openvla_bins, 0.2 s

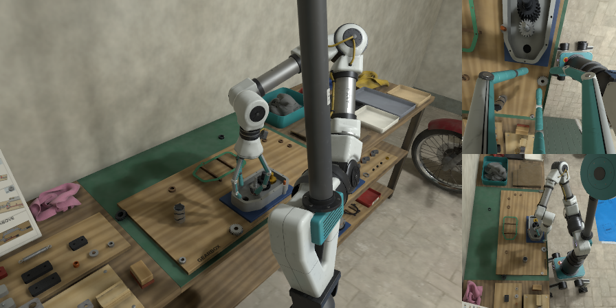R 47 114 1139, -3 82 57, 38 53 -76, 55, tips 0 -34 199, 30 17 199, -29 17 199. Base. Camera 872, 3 -83 -56

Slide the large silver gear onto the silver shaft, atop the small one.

118 142 115 128 137 135 80 128 128 128 128 128 128 128 128 128 128 128 128
